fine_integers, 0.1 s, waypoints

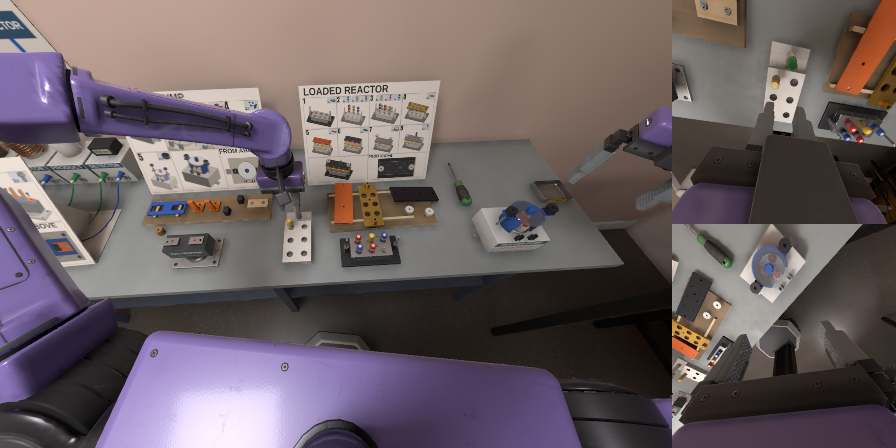R 424 -452 312, 0 0 -100, -50 -87 0, 94. L 452 154 152, 0 -1 -100, 15 -99 1, 28. Base. Head 5 59. Camera 118 7 620, 52 5 -85, 9 -100 0
42393,-45154,31164,-30346,8080,36,9400,45150,15362,15208,31235,2364,41,2805,0,0,0,878,10229

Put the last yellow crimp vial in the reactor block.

42448,-45216,31143,-30350,8081,44,9400,45550,17012,13620,31331,2310,77,2805,5,-2,-10,828,10149
